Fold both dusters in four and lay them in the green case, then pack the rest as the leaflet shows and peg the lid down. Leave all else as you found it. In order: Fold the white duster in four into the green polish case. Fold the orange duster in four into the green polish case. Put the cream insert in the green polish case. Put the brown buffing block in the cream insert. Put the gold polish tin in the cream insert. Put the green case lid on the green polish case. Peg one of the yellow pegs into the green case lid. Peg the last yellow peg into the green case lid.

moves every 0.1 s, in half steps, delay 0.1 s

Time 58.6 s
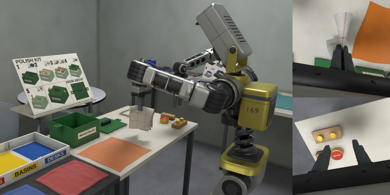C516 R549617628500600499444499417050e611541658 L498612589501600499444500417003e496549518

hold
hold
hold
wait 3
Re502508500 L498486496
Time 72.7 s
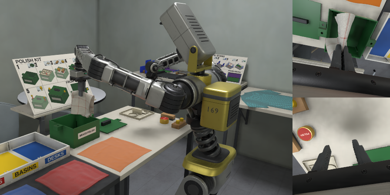C516 R511617626500600499444499417050e574542656 L422595584496600503443501418003e458548518

L468518505
L482524506
L494532505
L501540506
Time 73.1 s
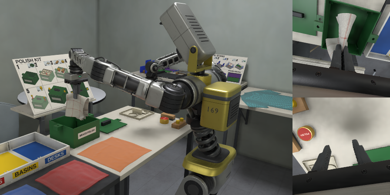C516 R511617626500600499444499417050e574542656 L417599586496600503443500418003e459551524

L503544508
L503544510
L505538510
L507534511
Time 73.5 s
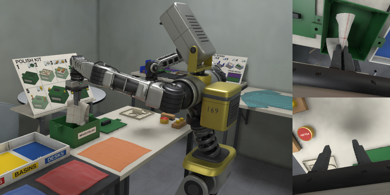C516 R511617626500600499444499417050e574542656 L417608587496600503444500417003e458556525

L507532513
L508530515
L508526515
L510522515
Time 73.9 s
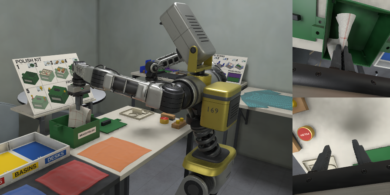C516 R511617626500600499444499417050e574542656 L419616591496600503443500418003e459560527

L511520513
L509516513
L507512511
L505508506
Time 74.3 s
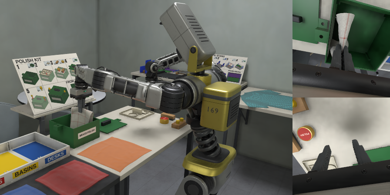C516 R511617626500600499444499417050e574542656 L421619593496600503443500417003e459561529

hold
hold
hold
hold
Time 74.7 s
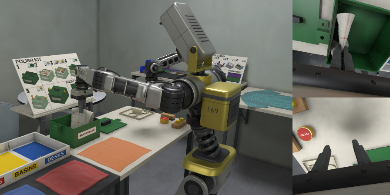C516 R511617626500600499444499417050e574542656 L421620593496600503444500417003e459562529

hold
hold
hold
hold
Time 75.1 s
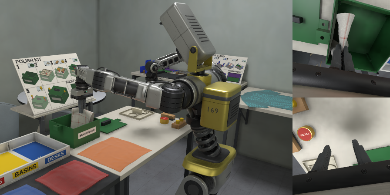C516 R511617626500600499444499417050e574542656 L421620593496600503444500417003e459562529

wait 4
L502504504
L503510506
L503514508500498500500
L503514506
L504514504
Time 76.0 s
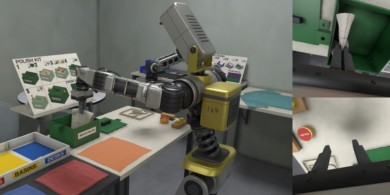C516 R511617626500600499444499417050e574542656 L422621594496600503444500417003e460563530

L502514502
L497514494
L493512489
L488512483
